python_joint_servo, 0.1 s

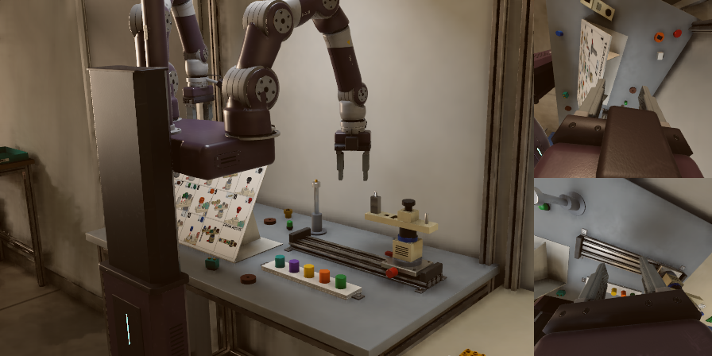R joints 5 22 38 99 -1 21 144, 403 -222 215, 0 -1 -100, 52 -85 1, 57. L joints 26 0 29 122 0 29 71, 303 308 322, 0 0 -100, 99 14 0, 62. Torso joints 911. Base. Camera -906 -1214 623, 68 69 -24, 71 -71 -3
right.servo_j([0.092, 0.386, 0.667, 1.726, -0.024, 0.364, 2.521])
right.gripper.move(0.057)
left.servo_j([0.459, -0.001, 0.504, 2.131, 0.004, 0.507, 1.244])
left.gripper.move(0.062)
torso.move(0.911)
base.move(0.000, 0.000, 0.000)

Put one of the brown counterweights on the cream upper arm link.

right.servo_j([-0.057, 0.422, 0.656, 1.687, 0.008, 0.376, 2.368])
right.gripper.move(0.059)
left.servo_j([0.461, -0.001, 0.504, 2.132, 0.007, 0.508, 1.240])
